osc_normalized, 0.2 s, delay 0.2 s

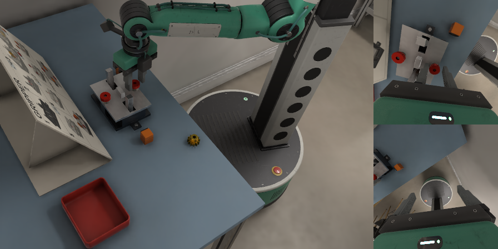R 494 -81 217, 0 0 -100, 0 -100 0, 110. L 547 202 73, -1 0 -100, -85 -53 0, 36. Base. Camera 692 951 889, -24 -57 -79, -96 24 12

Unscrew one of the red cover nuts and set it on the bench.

[0.000, 0.000, 0.000, 0.000, 0.000, 0.000, -1.00, -0.002, 0.004, 0.000, -0.004, 0.003, -0.696, 0.34, 0.000, 0.000, 0.000]
